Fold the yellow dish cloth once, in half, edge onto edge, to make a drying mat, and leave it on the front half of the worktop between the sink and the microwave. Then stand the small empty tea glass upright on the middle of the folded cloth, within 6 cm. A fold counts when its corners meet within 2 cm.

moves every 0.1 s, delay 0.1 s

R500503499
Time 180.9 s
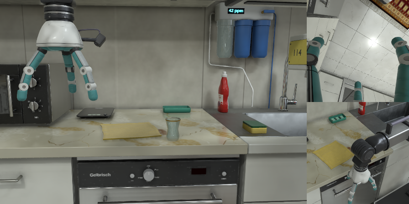C509 R449516394500600500505500400142t500418647i571541647m429541647e474456391

R503503508t500504500i497498500m503498500
R508503523500499500500t500507500i494497500m506496500
R513503537500498500500t500510500i492495500m508495500
R515502545500497500500t500510500i491495500m509495500
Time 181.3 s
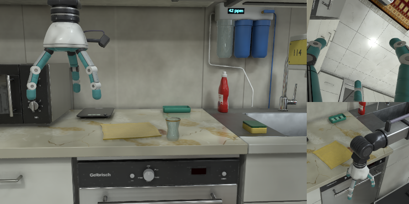C509 R452517404500600500506500400132t500426647i565537647m436537647e477456399

R516502549501497500500t500508500i491495500m509495500
R516502550501497500500t500506500i491495500m509495500
R517501551501497500500t500505500i491495500m509495500
R517501550500497500500t500506500i491495500m509495500
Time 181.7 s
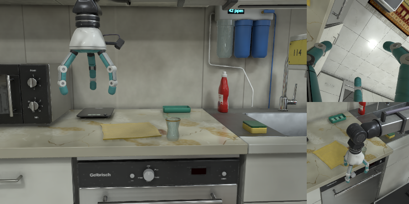C509 R460517426500600500511500401109t500435647i553531647m447531647e485456417

R516501550500497500500t500507500i491495500m509495500
R516500550501497500500t500507500i491494500m510495500
R516500550501497500500t500508500i490494500m510495500
R517500550501497500500t500508500i490494500m510494500
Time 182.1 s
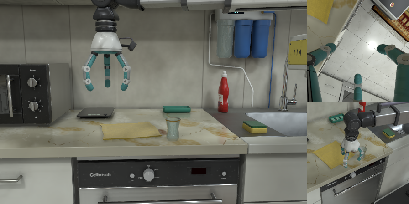C509 R467517448500600499515499401086t500444647i542524647m458525647e492456436

R517499550501497500500t500508500i490494500m510494500
R516499550501497500500t500508500i490494500m510494500
R516499549501498500500t500508500i490494500m510494500
R516498549501498499500t500509500i495497500m505497500
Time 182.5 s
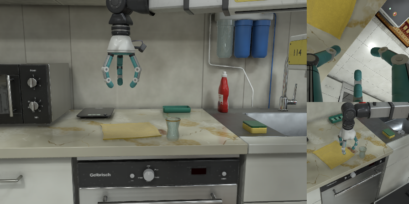C509 R475518470499600500519500402061t500454647i531517647m470518647e498456454

R515498544501497499500t500510500i495497500m505497500
R511498535t500511500i496498500m504498500
R507497521500499500500t500511500
Rt500505499i492496498m507496498
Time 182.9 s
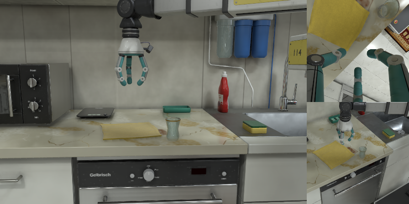C509 R480518485500600499522499403044t500468647i525514647m475515647e502456468

R500497500t500513495i483490492m517490492
R499497498501500500500t500502500i499500500m500499500
Rt500500501i506503502m494503502
R500498498
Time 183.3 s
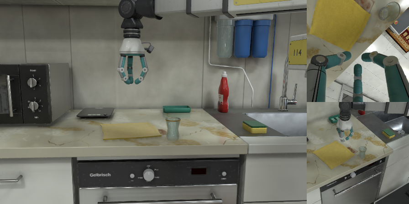C509 R480518486500600500522500403032t500473646i520511645m480511645e503456468

R500503498e497506519
R499509499e496512519
R499514499e496518519
R500519499e497520519
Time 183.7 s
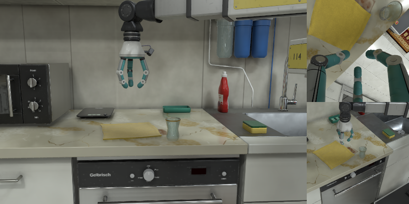C509 R480523486500600500522500403039t500472646i524514647m476514647e502460468

R500524498e497522519
R500526498e497522518
R499526499e496522518
R500525499e497522519
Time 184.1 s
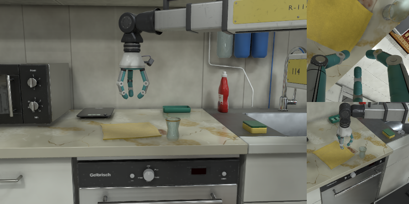C509 R480532486500600500522500403039t500472646i524514647m476514647e502470468

R500526499e497522518
R500525499e497522518
R500526499e497522518
R500526499e497522518
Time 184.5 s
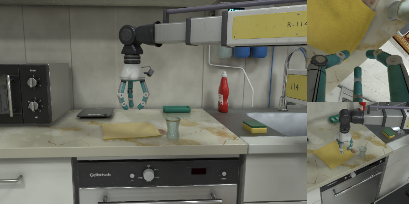C509 R480542486500600500522500403039t500472646i524514647m476514647e502480468

R499526498e497522517
R499526498e496522517
R500526499e497522517
R500525499e497522517
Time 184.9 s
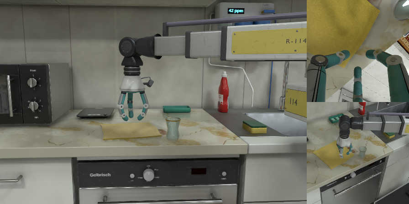C509 R480552486500600500522500403039t500472646i524514647m476514647e502490468

R500525499e497522517
R500524499e497522517
R500520499e497522517
R500514499e497518517
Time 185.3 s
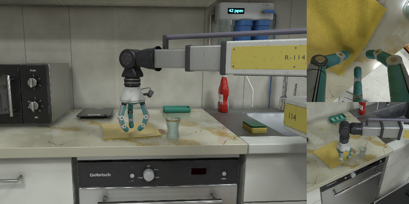C509 R480562486500600500522500403039t500472646i524514647m476514647e502500468

R500506499e497509516
hold
hold
hold
hold
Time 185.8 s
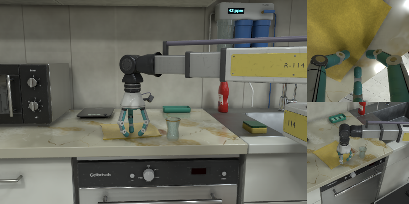C509 R480565486500600500522500403039t500472646i524514647m476514647e503502468

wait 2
R499498499
R499499499
R500499498
R500500498
R500501499
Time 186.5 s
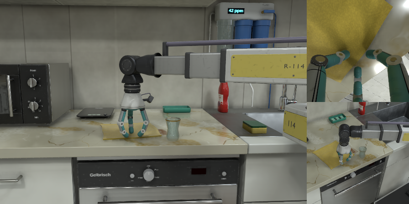C509 R480566486500600500522500403039t500472646i524514647m476514647e502504468

R500501499
R500501499
R500501499
R500502499
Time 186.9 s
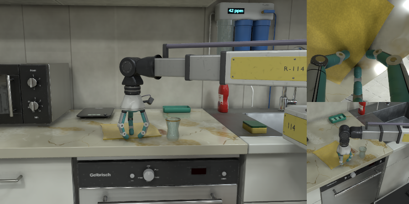C509 R480567486500600500522500403039t500472646i524514647m476514647e502505468

R500496499e498499516
Rt500499501
hold
Rt500498501
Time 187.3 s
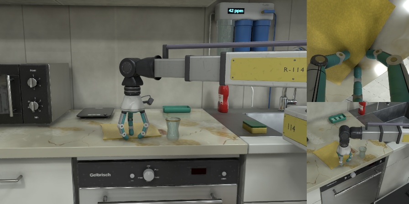C509 R480567486500600500523500403039t500473646i524514647m475514647e502505468

hold
Rt500501501i498499500m502499500
Rt500504500i495498500m505498500
Rt500505500
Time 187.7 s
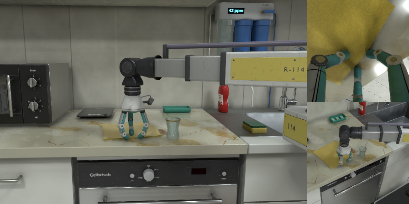C509 R480567486500600500523500403038t500473647i524513647m476513647e502505468

Rt500505500i495498500m505498500
Rt500505500i495497500m504497500
Rt500505500m504497500
Rt500505500i495497500m504497500
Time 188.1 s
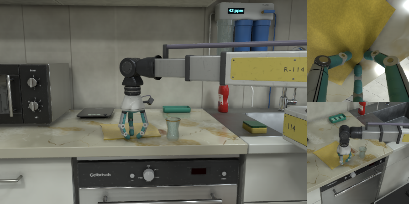C509 R480567486500600500522500403026t500479647i518511647m482511647e502505468

Rt500505500i495497500m505497500
Rt500505500i495497500m505497500
Rt500505500i495497500m505497500
Rt500504500i495497499m505497499
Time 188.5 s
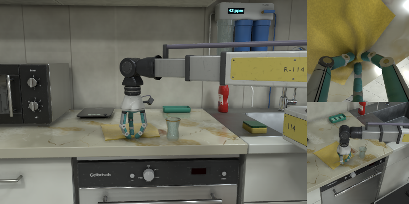C509 R480567486500600500522500403014t500485646i513508647m487508647e502505468

Rt500505500i495497499m505497499
Rt500499500i495497499m505497499
Ri495497500m505497500
Ri494496499m505497499
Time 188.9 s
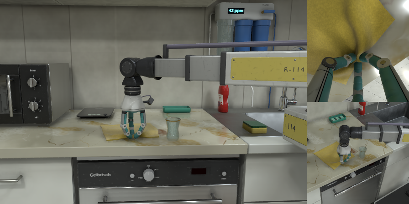C509 R480567486500600500522500403008t500486646i510505648m490505648e502505468

Ri493496499m506497499
Rt500501500i496498498m504499498
Rt500513494i481490488m519491488
Rt500524486i469483474m531484474
Rt500529480i462479463m538480464
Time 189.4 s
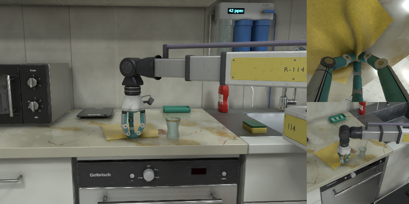C509 R480567486500600500522500403004t500487646i508503647m492503647e502505468

Rt500528481i463480464
hold
Rm537481466
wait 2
R500497499508500502500
R499495500515500504500
R499492500518500504500
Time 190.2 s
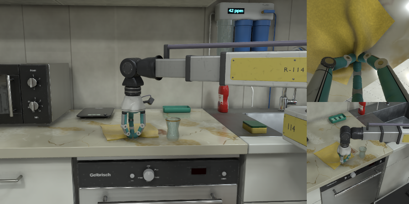C509 R480567486497599511522511403003t500488645i508503647m492503647e504505463

R499489503518500504500
R498487504519500505500
R498485505519500505500
R498483507518500505500
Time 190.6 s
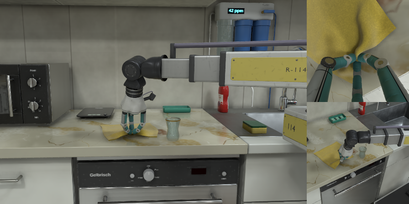C509 R480563489491592537521538410003t500487646i508502647m492503647e508505452

R497480510518500504500
R496479513518500504500
R495479516517500504500i464481466
R494480520514500504500
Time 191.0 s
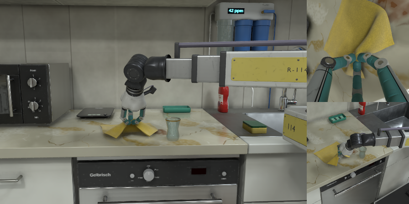C509 R478555496486579559518561423003t500487646i508502647m492502647e510505446

R493482524512500503500
R493488526
R493496527
R493504527496500499500
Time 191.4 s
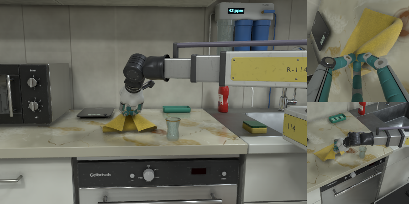C509 R475550508485573567516569429003t500487646i508502647m492502647e508505452

R493511525491500498500
R494515522488500497500
R495516519485500496500
R495516516483500496500
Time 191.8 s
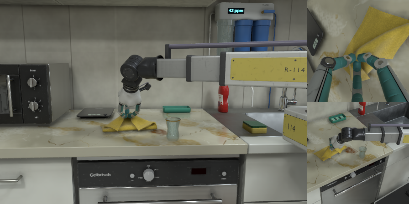C509 R473557518488584554519555419003t500487646i508502647m492502647e502505468

R496514513482500496500
R497513510482500495500
R498509507483500495500t500527482i464482466m536481466
R498503504490500497500t500521487i471486476m529486476
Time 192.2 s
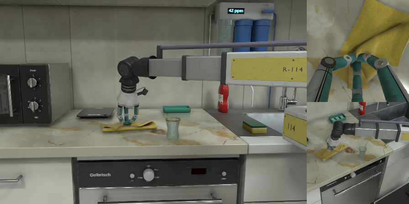C509 R472565522493595530521531407003t500488645i508502647m492502647e497505485

Rt500509496i488496492m512495492
R500495500t500498501i504505499m496504499
Rt500499502i503504500m497504500
R499495501501500500500t500495502i506505500m494505500
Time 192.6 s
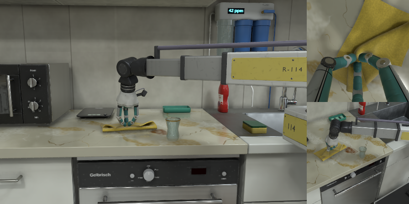C509 R472565523494596527521528406008t500487646i510506646m490506646e496505487

Rt500497501i504503500m496503500
R499495501501500501500t500494500i505503500m494504500
R499495501t500499499i503501500m497502500
R499495501501500500500t500497500i505502501m494503501
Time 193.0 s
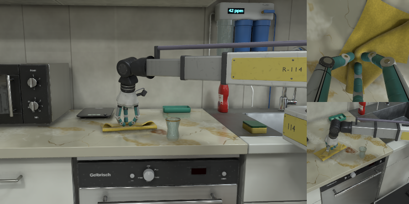C509 R471565524493596528521529407019t500482647i515509646m485509646e496505487

R499495501t500499500i505502501
R499495501501500500500t500495500i508504500m492504501
R500495501t500498500i505502500m495502501
R500495501501500500500t500496500i507503500m493503500
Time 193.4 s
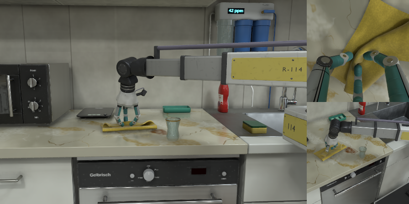C509 R471565524493595529521530407030t500478647i520512646m480512647e496505487

R499495501
R499495501502500500500t500494500i507504500m492503500
R499495501t500497500m494502501
R499494501501500501500t500495500i507504501m493503501
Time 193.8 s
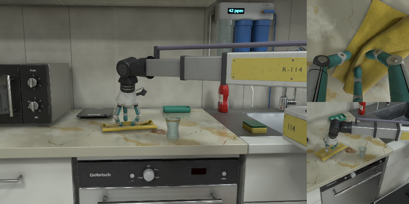C509 R471565525493595531521532408041t500473647i526515646m474515646e496505487

R499494502m494503501
R499495501501500500500t500494500m492504500
R499495501t500497500i499499500m495503500
R499495501501500500500t500495500i502501500m493504500
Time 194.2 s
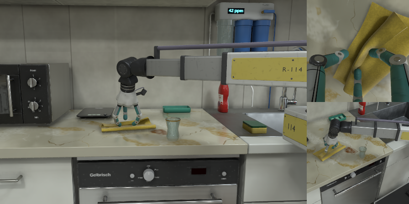C509 R471564526493594532521533408052t500468647i529517647m469518646e496505487

R499494502502500501500t500497500i501501500m496503500
R498492504505500501500t500495500i504502500m494504500
R498489506508500502500t500498500i502501500m497502500
R497487509510500503500t500495500i504502500m496502500
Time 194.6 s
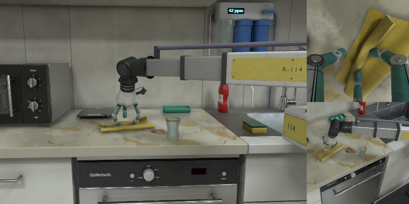C509 R470563529491592538521539410061t500464647i532518647m463521646e496505486

R497485510512500503500t500497500i502501500m501499500
R497483509513500503500t500495500i505503500m500500501
R498483506512500503500t500493500i507504500m498501500
R499487503507500501500t500492500i507504500m495503500
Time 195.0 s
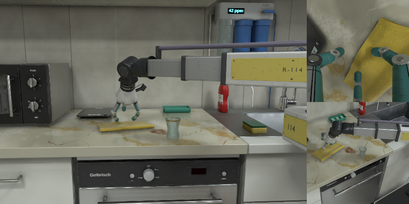C509 R469558533487583554519555419069t500458647i536521647m462522647e498505482

Ri505503500m496502500
hold
R500495499
R500494499
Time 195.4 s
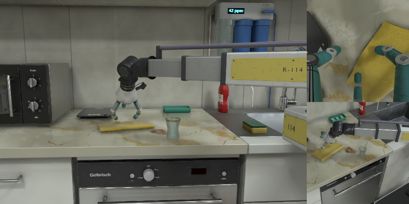C509 R469557534487582555519557420079t500452647i541524647m459524647e498505481

R500491499
R500485498e498489516
R500477498e499483515
R500470499e499478514
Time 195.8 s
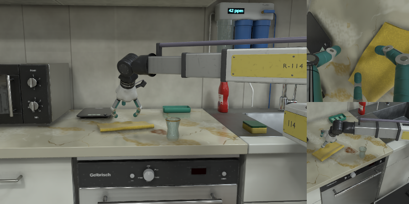C509 R469552534487582555519557420079t500452647i541524647m459524647e498501481

R500465499e499477513
R500467499e499478514
R500469499e498478516
R500469499498500500500e498478516
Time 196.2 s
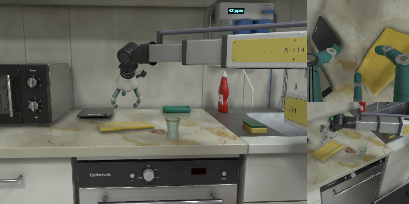C509 R469541534487581557518558421079t500452647i541524647m459524647e498490480

R499469498e498478516
R499473498e496478518
R500480499e496481521
hold
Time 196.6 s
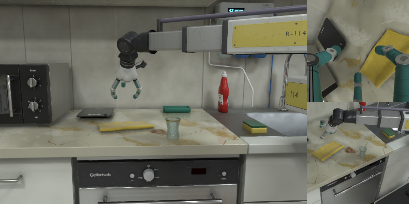C509 R469533534487582556518557420079t500452647i541524647m459524647e498481481

hold
hold
hold
hold
R510500488497500499500
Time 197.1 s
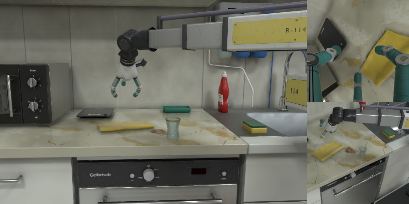C509 R469532534487582556518557420079t500452647i541524647m459524647e498481481

R521504476493500498500
R530507468490500497500
R534508464488500497500
R536508463487500497500
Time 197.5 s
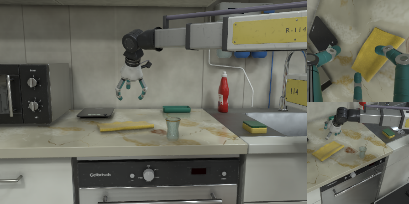C509 R478536524489588546520547414079t500452647i541524647m459524647e508481475

R536507462487500497500
R535506462487500496500
R535505463487500496500
R535503463487500497500
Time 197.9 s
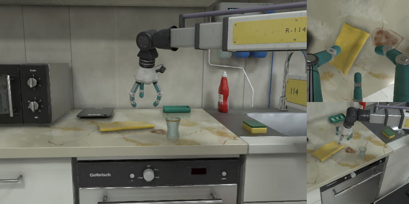C509 R494541507493596528522529407079t500452647i541524647m459524647e521481470

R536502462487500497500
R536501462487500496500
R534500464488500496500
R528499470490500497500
